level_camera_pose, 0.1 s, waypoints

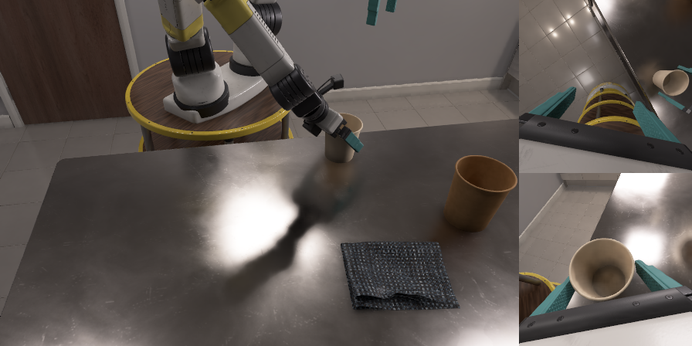R 205 610 867, 54 74 40, 59 0 -81, 110. L 321 382 1100, 0 100 0, -60 0 -80, 110. Camera 1577, 0 65 76, 100 1 0
R551653467554574540559500419110 L580595525500600500440500420110

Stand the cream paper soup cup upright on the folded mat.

R555658470554574539559500419110
